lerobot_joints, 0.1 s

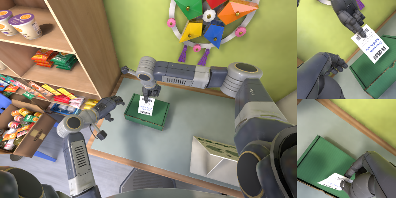R joints 19 73 -93 87 61 -89 97, 456 -34 1042, -38 18 -91, 80 -43 -42, 0, tips 15 42 123, 17 51 123, 7 45 63, -10 43 56, -22 42 51. L joints 45 -13 -30 114 41 -71 -59, 418 119 1024, 26 -21 -94, -73 60 -34, 78, tips 15 0 124, 21 -94 125, 4 -93 125, -13 -94 122, -28 -95 107. Torso joints 760. Base. Head -6 57. Camera 103 -7 1607, 54 -5 -84, -10 -99 0
{"right_j1.pos": 18.8, "right_j2.pos": 72.5, "right_j3.pos": -92.7, "right_j4.pos": 86.7, "right_j5.pos": 60.7, "right_j6.pos": -89.3, "right_j7.pos": 97.0, "right_grip.pos": 0, "right_thumb_x.pos": 15.1, "right_thumb_y.pos": 42.3, "right_thumb_z.pos": 122.7, "right_index_x.pos": 17.2, "right_index_y.pos": 51.1, "right_index_z.pos": 122.9, "right_middle_x.pos": 6.6, "right_middle_y.pos": 44.9, "right_middle_z.pos": 62.5, "right_ring_x.pos": -10.2, "right_ring_y.pos": 43.1, "right_ring_z.pos": 55.8, "right_little_x.pos": -22.4, "right_little_y.pos": 42.0, "right_little_z.pos": 50.6, "left_j1.pos": 44.9, "left_j2.pos": -12.6, "left_j3.pos": -30.5, "left_j4.pos": 114.5, "left_j5.pos": 40.7, "left_j6.pos": -70.8, "left_j7.pos": -58.5, "left_grip.pos": 82, "left_thumb_x.pos": 14.9, "left_thumb_y.pos": 0.1, "left_thumb_z.pos": 124.0, "left_index_x.pos": 20.8, "left_index_y.pos": -93.5, "left_index_z.pos": 125.0, "left_middle_x.pos": 4.3, "left_middle_y.pos": -93.0, "left_middle_z.pos": 125.1, "left_ring_x.pos": -12.6, "left_ring_y.pos": -94.2, "left_ring_z.pos": 121.8, "left_little_x.pos": -27.9, "left_little_y.pos": -94.7, "left_little_z.pos": 106.8, "t1.pos": 759.9, "forward.pos": 0.0, "left.pos": 0.0, "turn_left.pos": 0.0, "pan.pos": -5.7, "tilt.pos": 57.2}

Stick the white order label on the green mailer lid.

{"right_j1.pos": 17.0, "right_j2.pos": 70.8, "right_j3.pos": -93.4, "right_j4.pos": 83.8, "right_j5.pos": 59.5, "right_j6.pos": -90.1, "right_j7.pos": 100.4, "right_grip.pos": 0, "right_thumb_x.pos": 20.8, "right_thumb_y.pos": 67.5, "right_thumb_z.pos": 110.5, "right_index_x.pos": 22.0, "right_index_y.pos": 26.4, "right_index_z.pos": 108.7, "right_middle_x.pos": 6.6, "right_middle_y.pos": 44.9, "right_middle_z.pos": 62.4, "right_ring_x.pos": -10.3, "right_ring_y.pos": 43.3, "right_ring_z.pos": 55.6, "right_little_x.pos": -22.0, "right_little_y.pos": 42.0, "right_little_z.pos": 50.6, "left_j1.pos": 44.9, "left_j2.pos": -12.6, "left_j3.pos": -30.5, "left_j4.pos": 114.5, "left_j5.pos": 40.7, "left_j6.pos": -70.8, "left_j7.pos": -58.5, "left_grip.pos": 81, "left_thumb_x.pos": 14.9, "left_thumb_y.pos": 0.3, "left_thumb_z.pos": 124.4, "left_index_x.pos": 20.8, "left_index_y.pos": -94.2, "left_index_z.pos": 125.3, "left_middle_x.pos": 3.8, "left_middle_y.pos": -93.4, "left_middle_z.pos": 125.1, "left_ring_x.pos": -12.7, "left_ring_y.pos": -94.0, "left_ring_z.pos": 121.8, "left_little_x.pos": -27.9, "left_little_y.pos": -94.7, "left_little_z.pos": 106.8, "t1.pos": 759.9, "forward.pos": 0.0, "left.pos": 0.0, "turn_left.pos": 0.0, "pan.pos": -5.7, "tilt.pos": 57.2}
